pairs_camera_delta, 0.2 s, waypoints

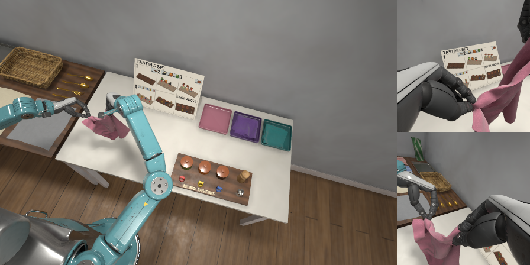R -371 -85 912, -47 48 74, -33 -87 36, 0, tips 16 41 126, 22 50 126, 8 48 126. L -509 -78 994, 54 52 66, -31 85 -42, 0, tips 13 -44 123, 25 -50 125, 3 -54 125. Base. Camera 2051, 10 -45 -89

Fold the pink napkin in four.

R: position x=-2 y=-1 z=-3 rotation rx=+2.3 ry=+4.7 rz=-7.0 grip=+1 thumb thumb_x=+2 thumb_y=+32 thumb_z=-14 index index_x=-4 index_y=-20 index_z=-9 middle middle_x=-3 middle_y=-10 middle_z=-6 | L: position x=+3 y=+6 z=+6 rotation rx=-1.7 ry=+4.3 rz=-1.2 thumb thumb_x=+5 thumb_y=-22 thumb_z=-11 index index_x=-6 index_y=+14 index_z=-7 middle middle_x=+1 middle_y=+9 middle_z=-4 | base forward=+0 left=+0 turn_left=+0.0
